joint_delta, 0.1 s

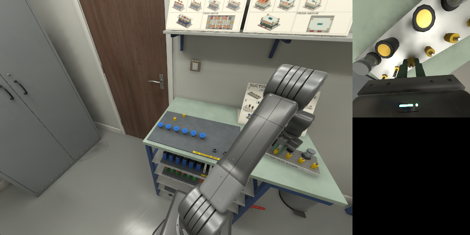R joints 29 49 71 0 60 14, 535 -337 933, 0 0 -100, -68 -74 0, 19. Torso joints 480. Base. Camera -88 29 1533, 73 28 -63, 36 -93 0

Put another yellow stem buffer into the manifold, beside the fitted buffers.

R499501501501499500513 B500500500
